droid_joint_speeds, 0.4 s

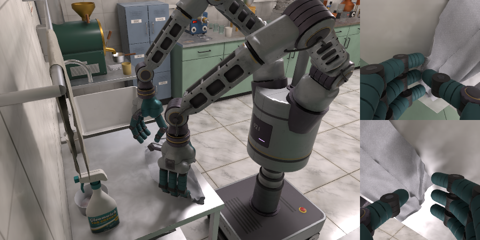R joints -24 53 -36 96 14 38 38, 713 -197 937, -1 1 -100, 66 -75 -1, 44, tips 0 -38 232, 37 34 235, 0 35 235, -37 35 235. L joints 10 50 14 93 -44 47 75, 730 187 931, 0 0 -100, -74 -67 0, 0, tips 0 18 230, 37 -4 232, 0 -9 235, -37 0 233. Torso joints 176. Camera 1034 856 1695, -36 -78 -52, -91 42 0

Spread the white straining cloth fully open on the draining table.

[0.04, 0.05, 0.03, -0.05, 0.03, 0.01, 0.02, 0.81, 0.000, 0.005, -0.001, 0.000, -0.003, -0.001, 0.000, -0.003, -0.001, 0.000, -0.003, -0.001, 0.00, 0.00, 0.00, 0.00, 0.00, 0.00, 0.00, 1.00, 0.000, 0.000, 0.000, 0.000, 0.000, 0.000, 0.000, 0.000, 0.000, 0.000, 0.000, 0.000, 0.000]
